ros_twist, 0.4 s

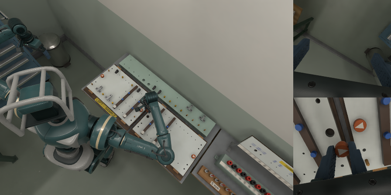R 298 -374 50, 1 -1 -100, 42 91 0, 24. L 339 362 194, 0 0 -100, 0 100 0, 110. Base. Camera -59 -402 1047, 40 6 -91, 34 -94 9

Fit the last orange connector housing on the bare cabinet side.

right_twist: {linear: {x: -0.055, y: -0.029, z: -0.039}, angular: {x: 0.00, y: -0.01, z: 0.10}}
right_gripper: {position: 0.000}
left_twist: {linear: {x: 0.000, y: 0.000, z: 0.000}, angular: {x: 0.00, y: 0.00, z: 0.00}}
left_gripper: {position: 0.110}
cmd_vel: {linear: {x: 0.000, y: 0.000}, angular: {z: 0.000}}
